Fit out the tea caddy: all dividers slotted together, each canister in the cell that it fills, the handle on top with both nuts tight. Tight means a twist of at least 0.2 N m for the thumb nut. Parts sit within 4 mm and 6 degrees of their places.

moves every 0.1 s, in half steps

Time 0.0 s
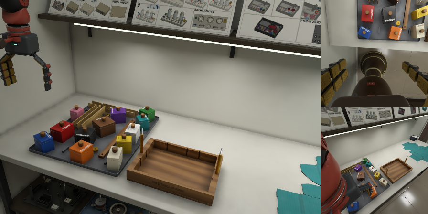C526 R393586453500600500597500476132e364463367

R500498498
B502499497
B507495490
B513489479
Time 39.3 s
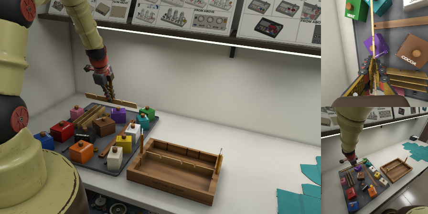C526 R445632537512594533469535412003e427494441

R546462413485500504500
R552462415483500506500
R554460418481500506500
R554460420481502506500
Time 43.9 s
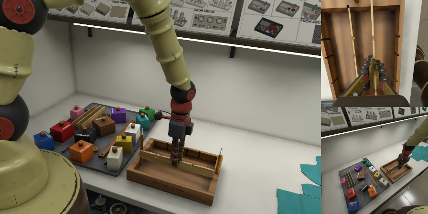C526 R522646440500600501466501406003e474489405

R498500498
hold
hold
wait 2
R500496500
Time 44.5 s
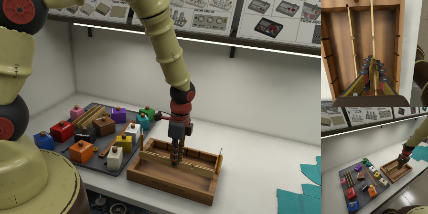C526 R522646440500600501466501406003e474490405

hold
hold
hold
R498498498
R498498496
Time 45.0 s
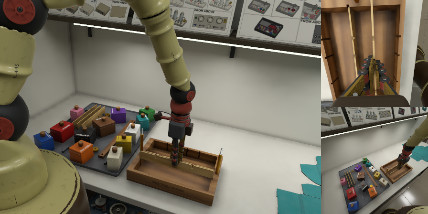C526 R522646440500600501466501406003e474490405

R498500496
R500500498
hold
R500500498
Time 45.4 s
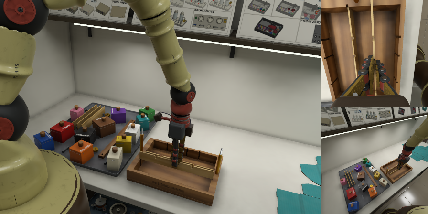C526 R522647440500600501466501406003e475490406

hold
hold
R498496498
hold
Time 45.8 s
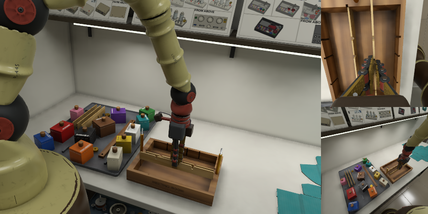C526 R522647440500600501466501406003e475490406

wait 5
R500498498
hold
hold
R500500500
hold
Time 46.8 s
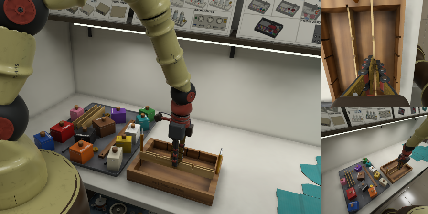C526 R522647440500600501466501406003e475490406

R500498500
hold
hold
hold
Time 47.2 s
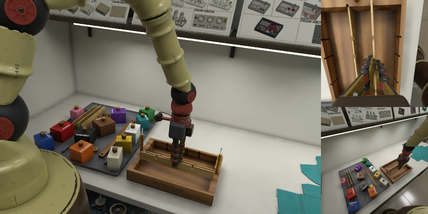C526 R522647440500600501466501406003e475490406

R498496498
hold
hold
hold
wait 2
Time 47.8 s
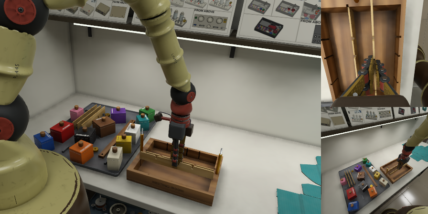C526 R522647440500600501466501406003e475490406

R498496500
hold
R498498500
hold
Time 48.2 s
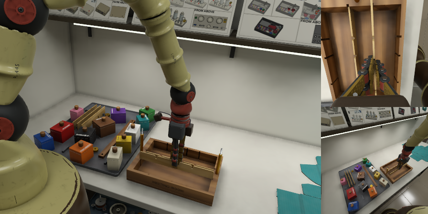C526 R522647441500600501466501406003e475490406

R500500498
R500500498
hold
R498500498
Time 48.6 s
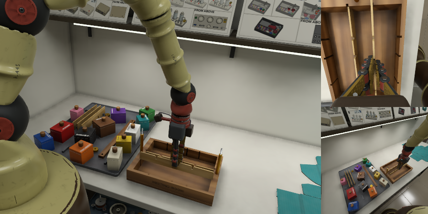C526 R522648441500600501466501406003e475491406

hold
R498500498
hold
R498500498
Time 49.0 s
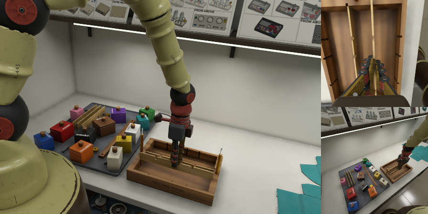C526 R522648441500600501466501406003e475491406

R498500498
hold
R498500498
R498500498
